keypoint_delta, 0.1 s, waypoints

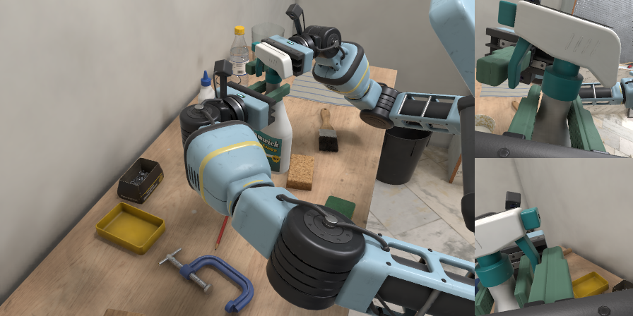R 32 383 780, -77 0 -64, -64 0 77, 0. L 79 407 742, 67 1 74, 74 -1 -67, 30. Camera 1594, 0 62 78, 100 0 0

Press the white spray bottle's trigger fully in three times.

R503499497501500498495500506 L500498500478500519521499480
